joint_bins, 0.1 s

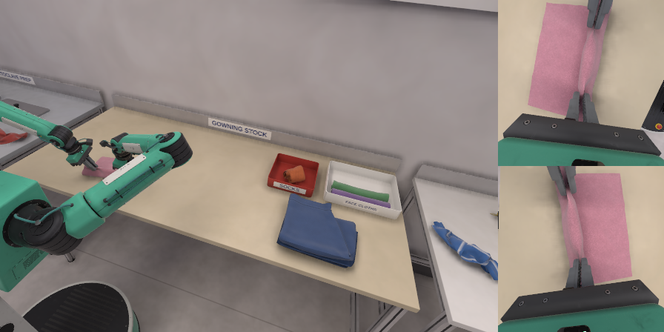R joints 110 31 -118 110 -81 48 -29, 559 -49 54, 13 33 -94, 96 18 20, 3. L joints 116 36 -124 120 -94 46 3, 533 95 53, 25 -26 -93, -96 -18 -21, 8. Torso joints 530. Base. Camera -225 -852 901, 76 18 -62, 28 -96 7

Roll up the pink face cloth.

130 130 126 134 118 124 136 0 129 128 128 133 120 128 136 17 128 128 128 128
